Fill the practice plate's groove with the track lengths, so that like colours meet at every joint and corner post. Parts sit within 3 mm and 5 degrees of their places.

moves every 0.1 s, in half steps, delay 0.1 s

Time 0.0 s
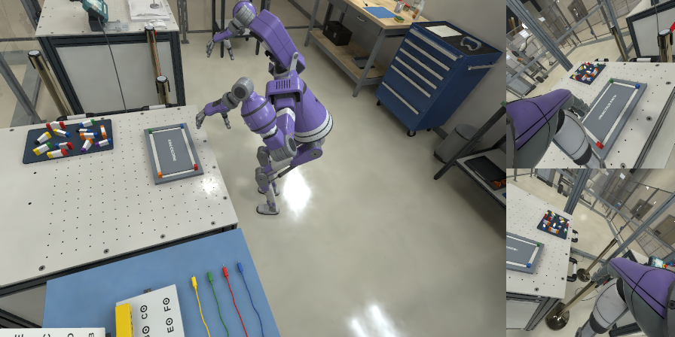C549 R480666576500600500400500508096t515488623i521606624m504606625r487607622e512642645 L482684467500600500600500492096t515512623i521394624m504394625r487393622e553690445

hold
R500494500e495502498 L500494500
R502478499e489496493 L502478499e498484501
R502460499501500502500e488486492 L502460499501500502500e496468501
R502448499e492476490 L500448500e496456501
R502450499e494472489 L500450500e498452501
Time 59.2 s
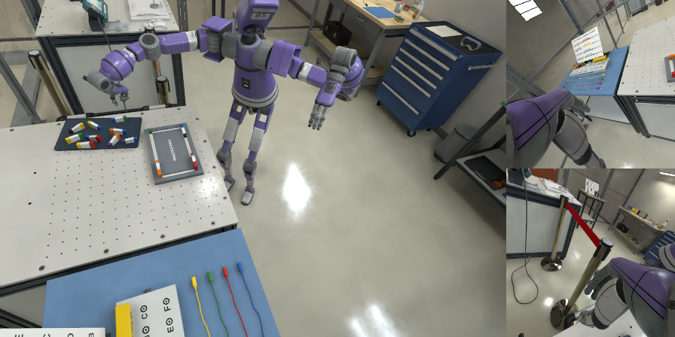C549 R353726547485599507546501589027t515525625i524568626m507567625r490540566e397662572 L580656458500600500543500590096t515512623i521394624m504394625r487393622e625660518

B512508509
B523517518
B534526526
R502500489503500501500 B539531530
R502500495 B540531530
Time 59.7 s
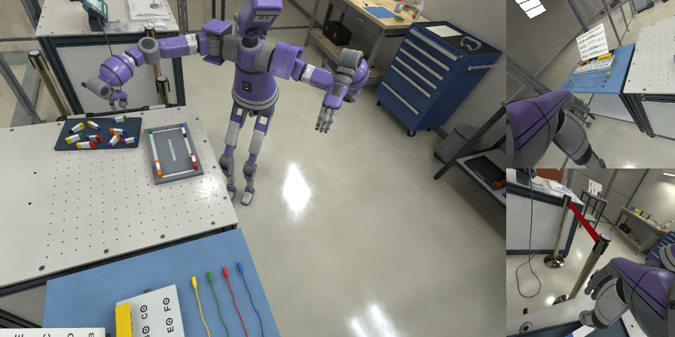C549 R357726530484599506541501591027t515525625i524568626m507567625r490540566e400662557 L587655451500600500538500592096t515512623i521394624m504394625r487393622e631660513

B536527527
B529521522
B517513514
B509505507
B513501507
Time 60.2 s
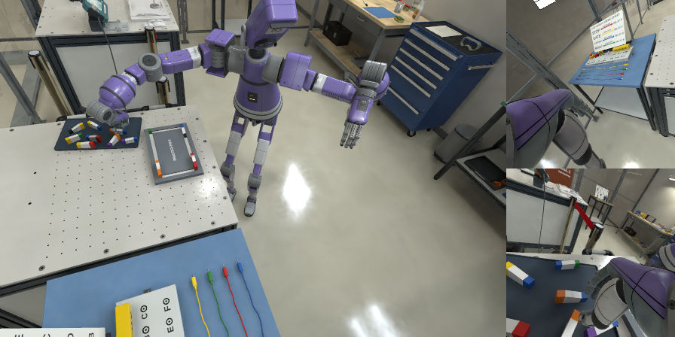C549 R368726494483598506533500594027t515525625i524568626m507567625r490540566e409662526 L605656435500600500530500595096t515512623i521394624m504394625r487393622e642660502

B528501515
B544503523
B555504529
B558505530
B554505528
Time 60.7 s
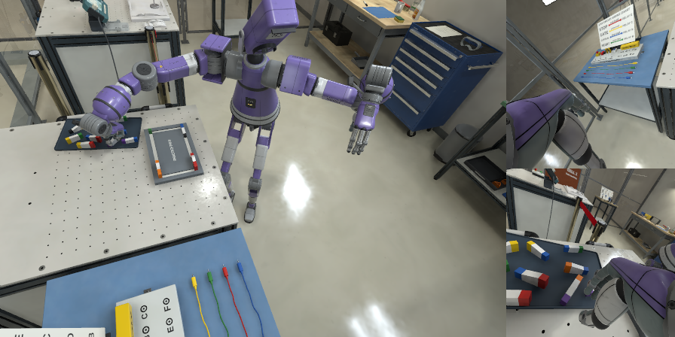C549 R369726470483598504528500596027t515525625i524568626m507567625r490540566e407662503 L608656425500600500524500597096t515512623i521394624m504394625r487393622e641660494

B544504524
B529503516
hold
hold
hold
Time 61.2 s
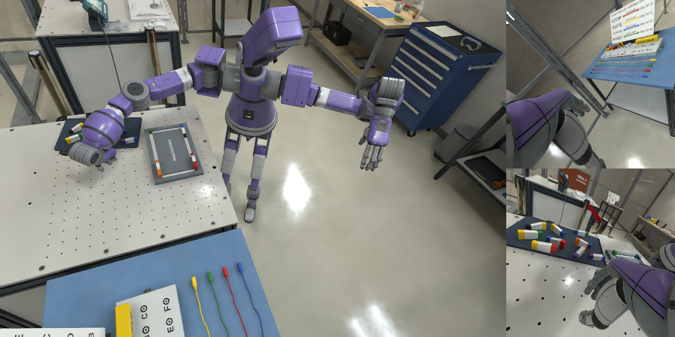C549 R372727438483598504521500598027t515525625i524568626m507567625r490540566e408662475 L614656411500600500517500598096t515512623i521394624m504394625r487393622e642660483

hold
hold
hold
hold
hold
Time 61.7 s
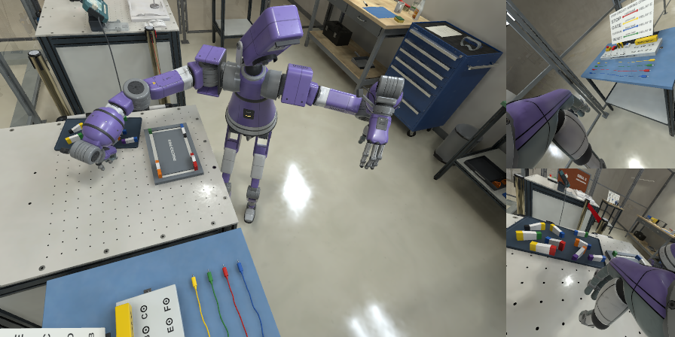C549 R372726440483598503521500598027t515525625i524568626m507567625r490540566e408662476 L614656413500600500518500598096t515512623i521394624m504394625r487393622e642660483

hold
hold
R492490512
R480478527
R464476552
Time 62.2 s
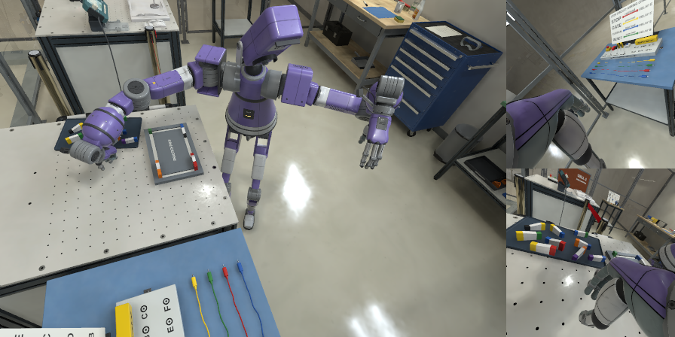C549 R371726441483598503521500598027t515525625i524568626m507567625r490540566e407661477 L614656413500600500518500598096t515512623i521394624m504394625r487393622e642660483

R452482570
R442490584
R439496587
R435498593
R435500593
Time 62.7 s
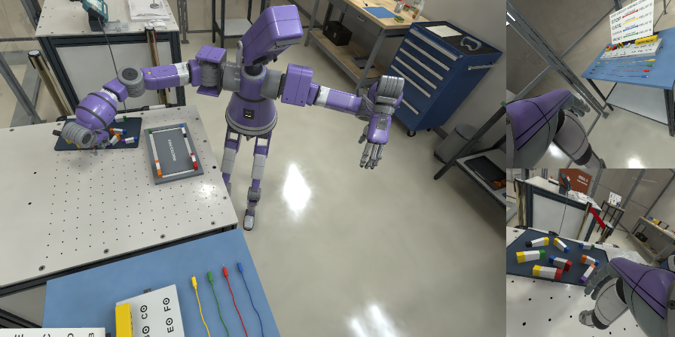C549 R359722459483598503521501598027t515525625i524568626m507567625r490540566e399658493 L614656413500600500518500598096t515512623i521394624m504394625r487393622e642660483

R435502593
R436504591
R441510582500500500500
R452516570
R466524551
